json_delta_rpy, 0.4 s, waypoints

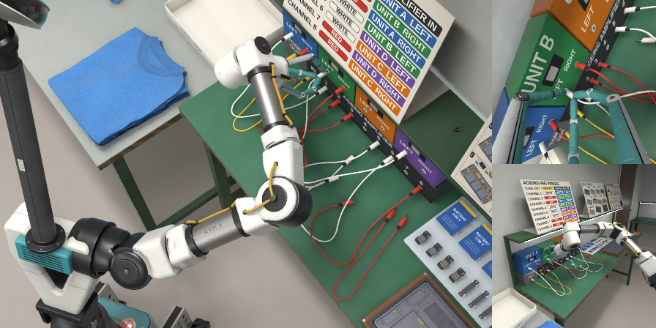R 736 -448 122, 53 -51 -68, -50 46 -73, 13, tips 0 -24 200, 7 0 197, -6 3 197. Base. Camera -341 -786 1829, 41 22 -89, 33 -94 -9

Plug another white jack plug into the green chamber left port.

{"arm": {"position": {"x": 12.3, "y": -8.2, "z": 5.2}, "rotation": {"roll": -0.1, "pitch": 0.0, "yaw": 0.0}, "grip": 0.09, "index": {"index_x": -16.8, "index_y": -2.5, "index_z": -6.0}, "middle": {"middle_x": 15.0, "middle_y": -3.7, "middle_z": -5.7}}, "base": {"forward": 0.0, "left": -0.1, "turn_left": 0.0}}
